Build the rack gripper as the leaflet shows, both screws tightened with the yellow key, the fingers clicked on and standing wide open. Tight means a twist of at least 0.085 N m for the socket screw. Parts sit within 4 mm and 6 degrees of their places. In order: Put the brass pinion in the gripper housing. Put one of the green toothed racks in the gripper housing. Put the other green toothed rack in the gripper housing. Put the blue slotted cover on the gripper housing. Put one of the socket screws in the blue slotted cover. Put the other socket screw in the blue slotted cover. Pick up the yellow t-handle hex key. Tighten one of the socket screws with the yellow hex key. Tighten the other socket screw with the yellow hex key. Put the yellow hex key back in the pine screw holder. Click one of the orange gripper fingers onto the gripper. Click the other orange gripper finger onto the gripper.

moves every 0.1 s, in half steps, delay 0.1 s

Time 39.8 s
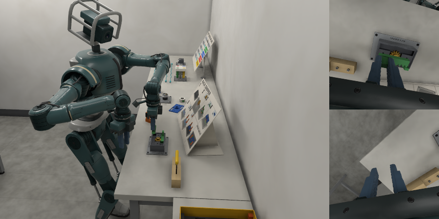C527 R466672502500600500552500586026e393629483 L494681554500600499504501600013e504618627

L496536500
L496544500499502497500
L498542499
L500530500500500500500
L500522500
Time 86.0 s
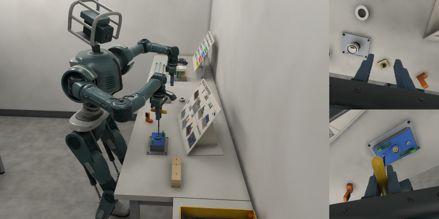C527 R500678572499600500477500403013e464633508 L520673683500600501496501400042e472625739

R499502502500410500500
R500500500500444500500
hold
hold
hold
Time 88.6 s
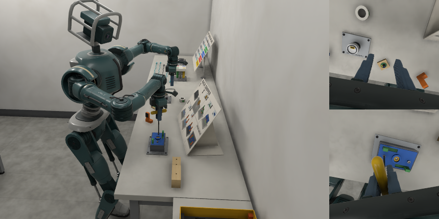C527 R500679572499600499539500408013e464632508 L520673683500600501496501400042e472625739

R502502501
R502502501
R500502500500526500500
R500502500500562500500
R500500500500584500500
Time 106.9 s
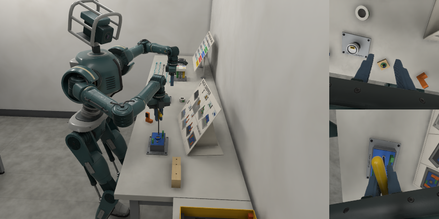C527 R501681573501600499597499525013e464640510 L520673683500600501496501400042e472625739

R500500500500564500500
R500500500500530500500
hold
hold
R498494499e499488497
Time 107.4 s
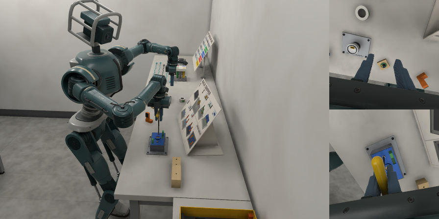C527 R501681573501600498598499479013e464641510 L520673683500600501496501400042e472625739

R498488499500492500500e500474496
R498488499500460500500e500470496
R499494502499424502500e500480496
R499498502500402500500
R499500502500394500500
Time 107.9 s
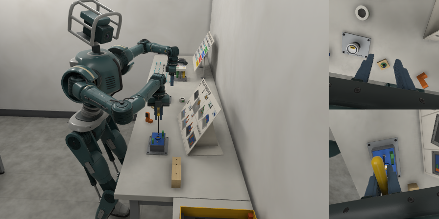C527 R501679573501600498600499509013e464636509 L520673683500600501496501400042e472625739

R500500500500390500500
R500500500500390500500
R501500498500390500500
R499500497500390500500
R501498498500390500500
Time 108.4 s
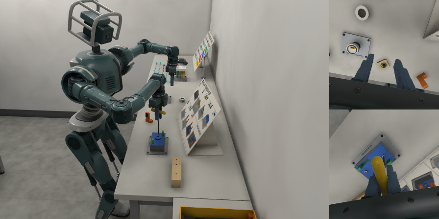C527 R501679574502600500544499590013e464635508 L520673683500600501496501400042e472625739

R501498498500390500500
R501500498500390500500
R501500498500390500500
R500498500500388500500
R500498500500388500500
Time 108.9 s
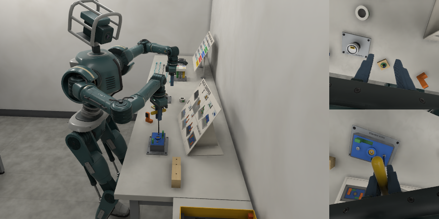C527 R500679574501600501444500583013e463635508 L520673683500600501496501400042e472625739

R500500500500390500500
R500500500500390500500
R500500500500390500500
R503500499500390500500
R503500499500390500500
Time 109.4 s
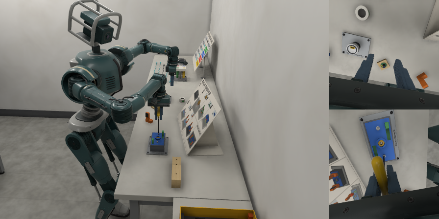C527 R499679574500600501400500493013e464634508 L520673683500600501496501400042e472625739

R500500500500390500500
R500500500499388502500
R502500501499388502500e503488502
R502500501500390500500
R500500500500392500500
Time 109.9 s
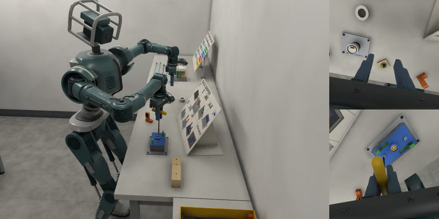C527 R500679572498600500456499410013e464633509 L520673683500600501496501400042e472625739

R500500500500396500500
R499500502500408500500
R499500502500444500500
hold
hold
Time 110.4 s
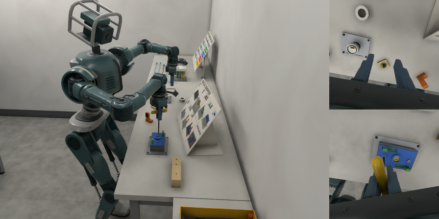C527 R501679572499600499538499407013e464632509 L520673683500600501496501400042e472626739

R500500500500500500500
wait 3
R499502497500502500500
R499504497
R500506500
R500506500
R500504500
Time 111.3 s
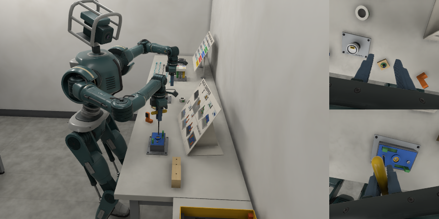C527 R501680572499600499538499408013e464633509 L520673683500600501496501400042e472626739

hold
R500502500500506500500
R500502500500536500500
R498500499500568500500
R499498497500584500500
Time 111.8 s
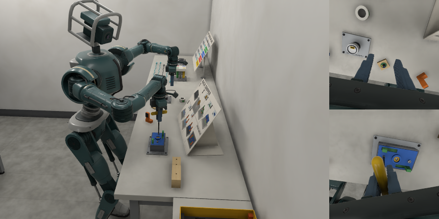C527 R500681572499600499527499404013e464633508 L520673683500600501496501400042e472626739

R498498499500590500500
R498500499499590502500
R498500499499590502500
R497500498500592500500
R497500498500590500500
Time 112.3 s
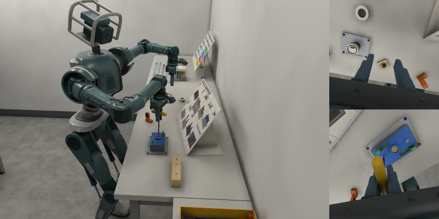C527 R500681572498600500447499415013e464634508 L520673683500600501496501400042e472626739

R498500499499590502500
R497500501499590502500
R497500501500590500500
R497500501500592500500
R499500502500592500500
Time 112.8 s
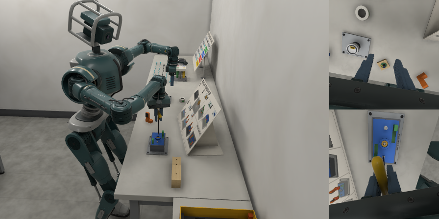C527 R499681573500600502401500484013e463635508 L520673683500600501496501400042e472626739

R499500502500590500500
R500500500500590500500
R500500500500590500500
R500500500500590500500
R500500500500592500500
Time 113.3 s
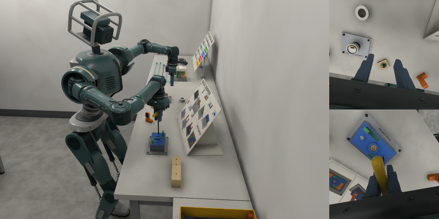C527 R499681574501600502424499565013e463637508 L520673683500600501496501400042e472626739

R500500500499592502500
R500500500499590502500
R500500500499590502500
R500500500500590500500
R500500500500588500500
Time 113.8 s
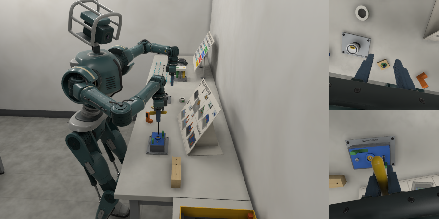C527 R500681574502600501500499600013e463638508 L520673683500600501496501400042e472626739

R500500500499582502500
R501500498499568502500
R501500498500556500500
R501500498498554499500
R500500500498556499500
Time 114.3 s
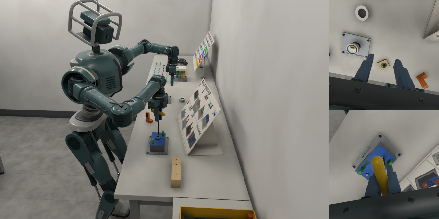C527 R501681574502600500564498576013e463639508 L520673683500600501496501400042e472626739

R500500500500556500500
R501500498500556500500
R501500498500558500500
R500500500499558502500
R500500500499558502500
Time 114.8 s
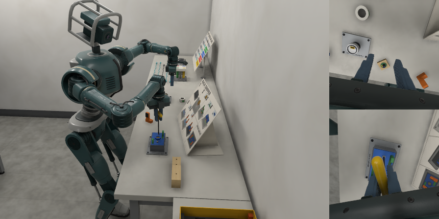C527 R501681573502600500595498533013e463640509 L520673683500600501496501400042e472626739

R500500500500554500500
R500500500500488500500
hold
hold
hold
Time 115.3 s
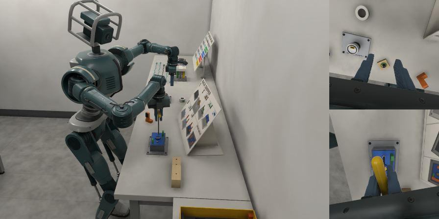C527 R501681573501600499599499516013e464640509 L520673683500600501496501400042e472626739

hold
R500496500
R500490500e503478499
R499480502e504462498
R499470502500496500500
R501454498500480500500e503466499
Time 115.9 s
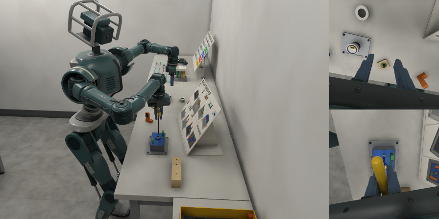C527 R501678573501600499599499517013e464636509 L520673683500600501496501400042e472626739

R502440494500460500500e500448496
R500444488500438500500e494450494
R500456486500420500500e491458492
R499470483499410502500e489466491
R501478484500408500500e489478491
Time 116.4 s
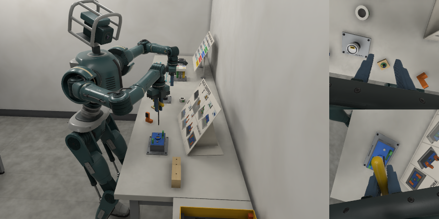C527 R501664571502600500576499565013e463625507 L520673683500600501496501400042e472626739

R500486486500408500500
R500488486500408500500
R500492486500408500500
R500496486500408500500e488482490
R501498484500406500500e488482490
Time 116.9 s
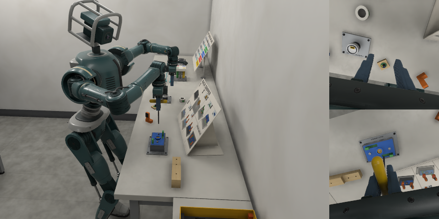C527 R501661568501600501499499600013e461623505 L520673683500600501496501400042e472626739

R499498483500406500500
R498504485500408500500
R498506485500408500500
R498504485500406500500
R501502484498406499500
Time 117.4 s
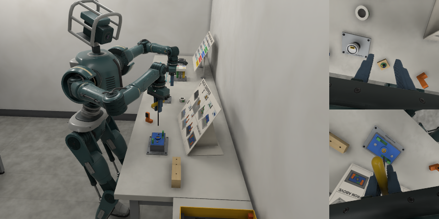C527 R499662564500600502422499562013e458623502 L520673683500600501496501400042e472625739

R500504486498408499500
R500506486500408500500e492492495
R500508486500408500500e486484489
R500508486500408500500e488492490
R500510486500408500500
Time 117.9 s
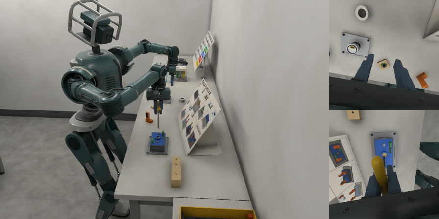C527 R499663559500600501402500480013e455623500 L520672683500600501496501400042e472626739

R500512486500406500500
R498516485500406500500
R498520485500410500500
R500524486500418500500
R500530488500430500500
